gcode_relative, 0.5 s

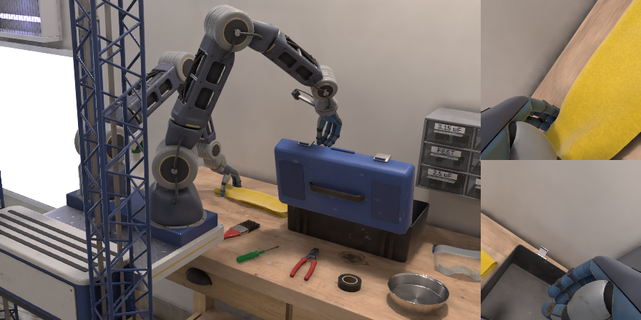R 628 -342 1196, -8 21 -97, 97 -20 -13, 6, tips 13 30 104, 17 49 105, 3 49 105, -10 48 102. L 746 68 894, 1 0 -100, -99 13 -1, 74, tips 13 1 104, 18 -85 105, 3 -86 105, -10 -85 102. Camera -810 -1004 1671, 79 52 -33, 56 -83 3

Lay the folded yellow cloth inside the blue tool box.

T1 G91 G1 X-69.1 Y-73.9 Z36.7 A3.3 B-11.0 C-1.4 S0.0
T1 M100 (thumb) -0.3 -2.1 1.1
T1 M100 (index) -0.5 1.1 0.9
T1 M100 (middle) 0.0 -0.5 1.5
T2 G91 G1 X0.0 Y0.0 Z0.0 A0.0 B0.0 C0.0 S51.6
T2 M100 (thumb) 0.2 -10.6 0.1
T2 M100 (index) -0.1 4.7 -0.5
T2 M100 (middle) 0.0 5.2 0.2
T2 M100 (ring) 0.1 7.2 -0.3
